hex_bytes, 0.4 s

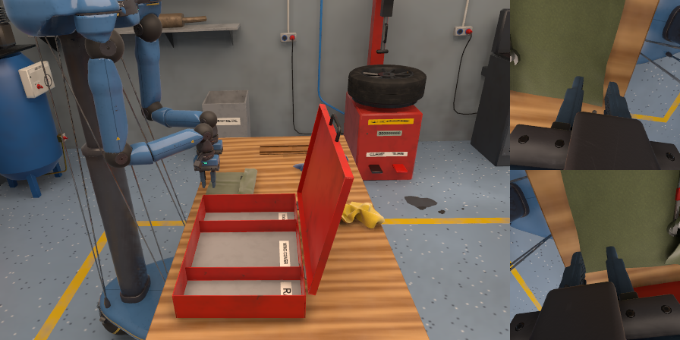R -220 769 1396, 0 100 0, 100 0 -6, 30. L -217 770 1551, 0 100 0, -100 0 6, 30. Base. Camera 834, -2 45 89, 100 4 0

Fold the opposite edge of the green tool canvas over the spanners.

7F57AE9E58067FD800A3A82F7E59EB800800800A56800800800
